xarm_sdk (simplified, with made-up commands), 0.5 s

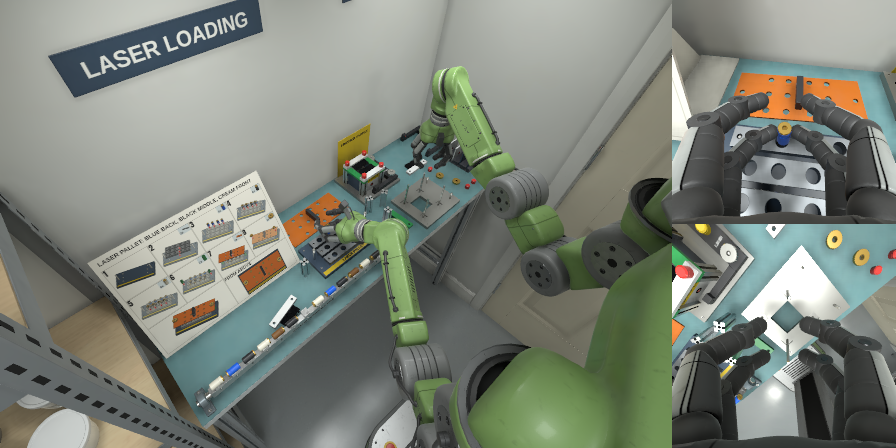R 594 -358 165, 4 -4 -100, -66 -75 0, 30, tips 19 -23 146, 18 23 146, -18 23 146, -18 -23 146. L 668 -19 63, 85 12 -51, 14 -99 0, 30, tips 18 23 147, 18 -22 146, -18 -13 147, -18 15 148. Base. Camera 151 381 874, 48 -40 -78, -64 -77 0
right.set_servo_cartesian([594.3, -358.2, 164.9, 180.0, -3.2, -41.5])
right.set_gripper_position(204)
right.move_thumb(18.6, -23.2, 146.4)
right.move_index(18.4, 22.9, 146.5)
right.move_middle(-18.4, 22.7, 146.3)
right.move_ring(-18.4, -22.8, 146.5)
left.set_servo_cartesian([668.2, -19.0, 63.3, 179.6, -59.2, 8.5])
left.set_gripper_position(200)
left.move_thumb(18.4, 23.2, 146.8)
left.move_index(18.4, -22.5, 146.4)
left.move_middle(-18.4, -13.0, 147.0)
left.move_ring(-18.4, 14.8, 147.9)
base.move(0.0, 0.0, 0.0)

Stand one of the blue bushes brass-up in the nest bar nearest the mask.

right.set_servo_cartesian([594.4, -358.3, 164.8, 180.0, -3.2, -41.5])
right.set_gripper_position(200)
right.move_thumb(18.6, -23.2, 146.5)
right.move_index(18.4, 22.3, 146.7)
right.move_middle(-18.4, 22.5, 146.6)
right.move_ring(-18.4, -22.9, 146.6)
left.set_servo_cartesian([665.6, -16.3, 63.4, 177.1, -62.2, 10.7])
left.set_gripper_position(199)
left.move_index(18.4, -22.4, 146.4)
left.move_middle(-18.4, -6.7, 144.5)
left.move_ring(-18.4, 7.8, 145.7)
base.move(-0.1, 0.1, 0.0)
